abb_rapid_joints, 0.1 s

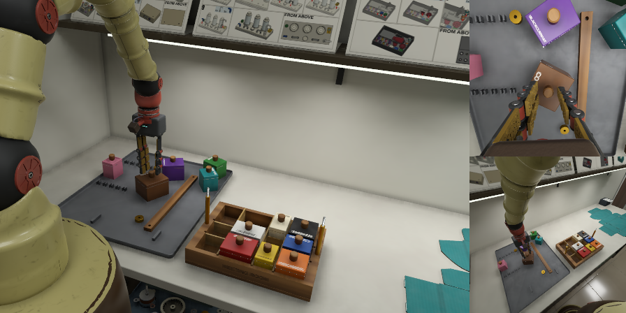R joints -36 28 33 80 0 38 10, 524 364 962, -1 -1 -100, 45 -89 1, 35. Torso joints 344. Base. Camera -55 -549 1545, 65 61 -45, 71 -70 6
MoveAbsJ [-36.4,28.0,33.4,80.4,-0.4,38.4,9.9], vmax, fine, tool0;
g_MoveTo 34.5;
Set_torso [344.0];
Set_base [0.0,0.0,0.0];

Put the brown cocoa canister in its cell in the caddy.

MoveAbsJ [-36.2,28.6,34.1,80.4,0.0,36.6,9.5], vmax, fine, tool0;
Set_base [0.1,0.0,0.0];
